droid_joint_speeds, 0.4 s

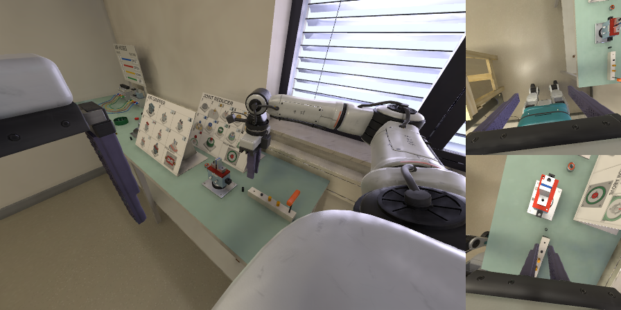R joints 65 86 -63 104 -92 92 8, 382 -483 127, 1 -1 -100, 16 -99 1, 24. L joints 124 9 -80 95 -54 100 -87, 304 -25 363, 0 0 -100, 0 -100 0, 128. Torso joints 405. Base. Head -50 35. Camera 127 -67 541, 53 -63 -57, -77 -64 0

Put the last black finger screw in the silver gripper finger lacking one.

[-0.25, 0.34, -0.21, 0.25, 0.01, -0.48, -0.15, 0.81, 0.00, 0.00, 0.00, 0.00, 0.00, 0.00, 0.00, 0.00, 0.000, 0.000, 0.000, 0.000, 0.00, 0.00]
